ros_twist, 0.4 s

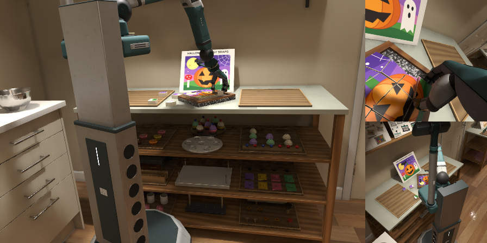R 582 -185 58, -7 12 -99, 87 -47 -12, 44, tips 15 16 124, 21 75 125, 4 74 125. Base. Camera -831 -954 402, 77 56 -31, 57 -82 -6

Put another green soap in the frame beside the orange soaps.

twist: {linear: {x: 0.005, y: -0.004, z: -0.017}, angular: {x: 0.12, y: 0.27, z: -0.02}}
gripper: {position: 0.044}
thumb: {thumb_x: -0.001, thumb_y: -0.023, thumb_z: 0.002}
index: {index_x: 0.000, index_y: 0.013, index_z: 0.002}
middle: {middle_x: 0.000, middle_y: 0.011, middle_z: 0.002}
cmd_vel: {linear: {x: 0.000, y: 0.000}, angular: {z: 0.000}}
